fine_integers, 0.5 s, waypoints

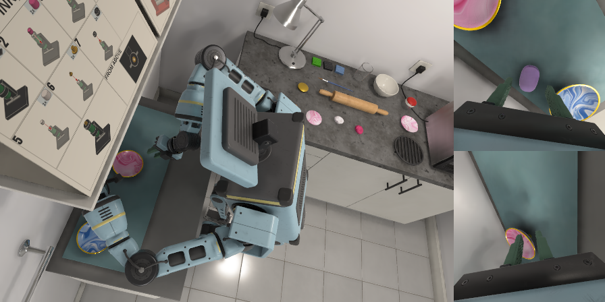R 469 3 81, 59 9 -81, -81 -1 -59, 26. L 585 251 71, 0 -1 -100, -57 82 0, 68. Camera 313 527 1250, -10 -48 -87, -94 -25 24
46894,280,8055,-18720,17931,-5192,2619,58530,25066,7067,9283,-29954,57,6773

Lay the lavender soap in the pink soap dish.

46618,-7402,10324,-18259,21657,-3948,2619,58529,25083,7104,9284,-29955,52,6773
